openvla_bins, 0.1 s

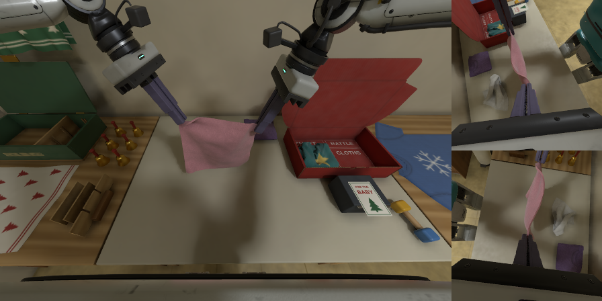R 94 -66 423, -32 61 73, 0 -77 64, 3. L -125 -88 409, 44 64 63, -19 75 -63, 3. Base. Head 0 50. Camera 550, 0 -64 -77

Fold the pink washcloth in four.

130 125 126 128 133 124 0 129 128 130 128 124 120 11 128 128 128 128 128
